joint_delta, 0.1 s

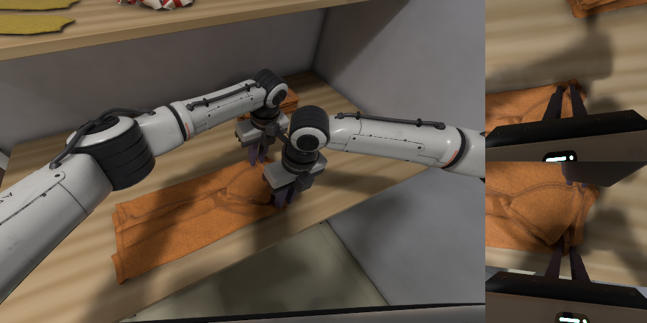R joints 70 37 -86 111 72 -88 51, 399 -126 796, 1 1 -100, 38 -93 0, 20. L joints 75 -11 -83 46 67 -86 -101, 543 -67 797, 8 4 -100, 38 -93 0, 19. Torso joints 331. Base. Head -3 52. Camera 144 -4 1293, 62 -3 -78, -5 -100 0

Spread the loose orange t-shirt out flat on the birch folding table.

R497499497496497501499499 L498498499494500503497499 B500500500
